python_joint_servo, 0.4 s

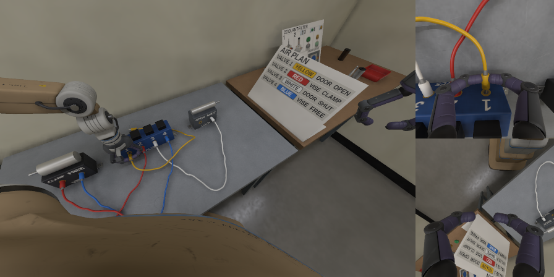R joints 147 30 -130 100 -76 44 58, 380 -297 330, 1 0 -100, 0 100 0, 30, tips 0 -24 130, 0 23 130. L joints 99 67 -123 121 -66 -9 95, 273 400 34, -2 -1 -100, -70 71 0, 7, tips 0 13 129, 0 -11 129. Torso joints 568. Base. Head 14 54. Camera 88 19 567, 57 14 -81, 25 -97 0
right.servo_j([2.560, 0.523, -2.277, 1.742, -1.323, 0.767, 1.018])
right.gripper.move(0.030)
right.move_thumb(0.000, -0.024, 0.130)
right.move_index(0.000, 0.023, 0.130)
left.servo_j([1.721, 1.177, -2.153, 2.107, -1.150, -0.161, 1.656])
left.gripper.move(0.007)
left.move_thumb(0.000, 0.013, 0.129)
left.move_index(0.000, -0.011, 0.129)
torso.move(0.568)
base.move(0.000, 0.000, 0.000)
head.move(0.251, 0.944)

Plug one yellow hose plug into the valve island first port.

right.servo_j([2.560, 0.522, -2.277, 1.740, -1.323, 0.768, 1.017])
left.servo_j([1.722, 1.175, -2.151, 2.091, -1.150, -0.154, 1.645])
left.gripper.move(0.000)
left.move_thumb(0.000, -0.002, 0.119)
left.move_index(0.000, 0.015, 0.109)
